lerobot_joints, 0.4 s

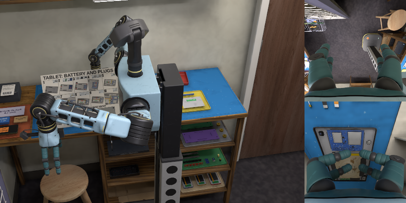R joints 33 112 -83 99 -72 40 68, 227 -595 903, 3 0 -100, -4 100 0, 14, tips 19 -15 109, 19 15 109, -19 15 109, -19 -15 109. L joints -1 121 20 96 123 -103 106, 388 409 1288, 0 0 -100, 0 -100 0, 112, tips 19 66 131, 19 -66 131, -19 -66 131, -19 66 131. Torso joints 789. Base. Camera 205 1411 2227, -13 -80 -59, -99 16 1
{"right_j1.pos": 33.3, "right_j2.pos": 112.1, "right_j3.pos": -82.9, "right_j4.pos": 99.2, "right_j5.pos": -71.7, "right_j6.pos": 40.5, "right_j7.pos": 67.7, "right_grip.pos": 13, "right_thumb_x.pos": 18.5, "right_thumb_y.pos": -15.4, "right_thumb_z.pos": 109.1, "right_index_x.pos": 18.6, "right_index_y.pos": 15.2, "right_index_z.pos": 109.0, "right_middle_x.pos": -18.6, "right_middle_y.pos": 15.1, "right_middle_z.pos": 109.2, "right_ring_x.pos": -18.6, "right_ring_y.pos": -15.2, "right_ring_z.pos": 109.2, "left_j1.pos": -0.8, "left_j2.pos": 120.5, "left_j3.pos": 20.1, "left_j4.pos": 96.2, "left_j5.pos": 123.4, "left_j6.pos": -103.1, "left_j7.pos": 105.9, "left_grip.pos": 100, "left_thumb_x.pos": 18.6, "left_thumb_y.pos": 66.1, "left_thumb_z.pos": 131.1, "left_index_x.pos": 18.6, "left_index_y.pos": -66.1, "left_index_z.pos": 131.0, "left_middle_x.pos": -18.6, "left_middle_y.pos": -66.1, "left_middle_z.pos": 131.0, "left_ring_x.pos": -18.6, "left_ring_y.pos": 66.1, "left_ring_z.pos": 131.0, "t1.pos": 789.1, "forward.pos": 0.0, "left.pos": 0.0, "turn_left.pos": 0.0}

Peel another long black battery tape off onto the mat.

{"right_j1.pos": 32.2, "right_j2.pos": 100.6, "right_j3.pos": -73.7, "right_j4.pos": 92.2, "right_j5.pos": -79.4, "right_j6.pos": 46.7, "right_j7.pos": 76.8, "right_grip.pos": 13, "right_thumb_x.pos": 18.5, "right_thumb_y.pos": -15.5, "right_thumb_z.pos": 109.1, "right_index_x.pos": 18.6, "right_index_y.pos": 15.0, "right_index_z.pos": 108.8, "right_middle_x.pos": -18.6, "right_middle_y.pos": 15.8, "right_middle_z.pos": 109.0, "right_ring_x.pos": -18.6, "right_ring_y.pos": -15.3, "right_ring_z.pos": 109.1, "left_j1.pos": -0.7, "left_j2.pos": 120.5, "left_j3.pos": 20.1, "left_j4.pos": 96.3, "left_j5.pos": 123.4, "left_j6.pos": -103.2, "left_j7.pos": 105.9, "left_grip.pos": 100, "left_thumb_x.pos": 18.6, "left_thumb_y.pos": 66.1, "left_thumb_z.pos": 131.1, "left_index_x.pos": 18.6, "left_index_y.pos": -66.1, "left_index_z.pos": 131.0, "left_middle_x.pos": -18.6, "left_middle_y.pos": -66.1, "left_middle_z.pos": 131.0, "left_ring_x.pos": -18.6, "left_ring_y.pos": 66.1, "left_ring_z.pos": 131.0, "t1.pos": 789.1, "forward.pos": 0.0, "left.pos": -0.1, "turn_left.pos": 0.0}
